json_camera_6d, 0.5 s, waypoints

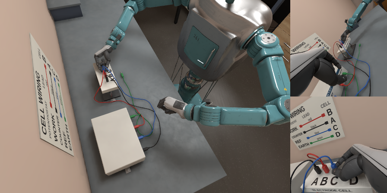R -227 -147 883, 15 99 -2, -97 15 -17, 0, tips 16 36 123, 16 57 126, 7 45 63. L 84 58 741, -36 32 88, 81 58 12, 13, tips 15 -27 125, 15 -66 125, 7 -44 74. Base. Camera 1711, 6 -50 -87
{"right": {"position": [-0.227, -0.147, 0.883], "rotation": [0.167, -0.050, -0.985, -0.974, 0.148, -0.173], "gripper": 0.000, "thumb": [0.016, 0.036, 0.123], "index": [0.016, 0.057, 0.126], "middle": [0.007, 0.045, 0.063]}, "left": {"position": [0.084, 0.058, 0.741], "rotation": [0.472, -0.749, 0.466, 0.806, 0.580, 0.115], "gripper": 0.013, "thumb": [0.015, -0.027, 0.125], "index": [0.015, -0.066, 0.125], "middle": [0.007, -0.044, 0.074]}, "base": [0.000, 0.000, 0.000]}

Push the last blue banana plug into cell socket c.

{"right": {"position": [-0.226, -0.149, 0.877], "rotation": [0.167, -0.048, -0.985, -0.974, 0.150, -0.172], "gripper": 0.000, "thumb": [0.020, 0.066, 0.109], "index": [0.023, 0.024, 0.107], "middle": [0.006, 0.045, 0.063]}, "left": {"position": [0.085, 0.058, 0.740], "rotation": [0.472, -0.749, 0.466, 0.806, 0.580, 0.116], "gripper": 0.013, "thumb": [0.015, -0.027, 0.125], "index": [0.015, -0.066, 0.125], "middle": [0.007, -0.044, 0.074]}, "base": [0.000, 0.000, 0.000]}
